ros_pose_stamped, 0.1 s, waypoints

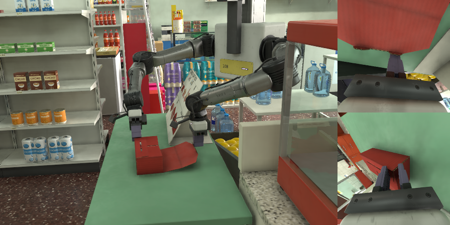R 654 -29 928, 34 59 -73, -36 -63 -69, 23. L 479 155 907, -1 0 -100, -50 -87 0, 0. Base. Camera 1293 1051 1412, -57 -76 -29, -79 61 -4
right_pose: {position: {x: 0.6541, y: -0.0289, z: 0.9285}, orientation: {x: -0.898, y: 0.240, z: -0.096, w: 0.356}}
right_gripper: {position: 0.0235}
left_pose: {position: {x: 0.4792, y: 0.1551, z: 0.9070}, orientation: {x: 0.966, y: -0.259, z: -0.005, w: 0.000}}
left_gripper: {position: 0.0000}
base: {forward: 0.0000, left: 0.0000, turn_left: 0.000}

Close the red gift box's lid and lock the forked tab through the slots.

right_pose: {position: {x: 0.6510, y: -0.0262, z: 0.9194}, orientation: {x: -0.901, y: 0.237, z: -0.094, w: 0.352}}
right_gripper: {position: 0.0215}
left_pose: {position: {x: 0.4986, y: 0.1519, z: 0.9357}, orientation: {x: 0.966, y: -0.258, z: -0.001, w: 0.003}}
left_gripper: {position: 0.0005}
base: {forward: 0.0001, left: 0.0000, turn_left: 0.000}
